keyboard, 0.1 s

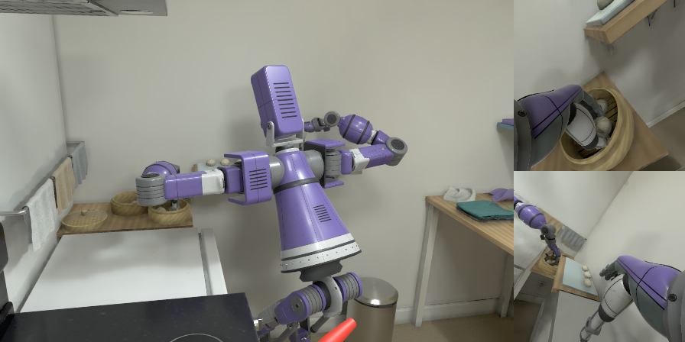R 150 431 1830, -46 88 8, -87 -47 16, 96, tips 15 -12 123, 21 106 124, 4 106 125, -13 107 122. L -332 677 1655, 0 100 0, 19 0 -98, 32, tips 14 -22 124, 23 -69 126, 7 -70 125, -10 -41 60. Base. Camera 724, 1 29 96, 100 -2 0

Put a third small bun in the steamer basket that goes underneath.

L> a2 w2 x15
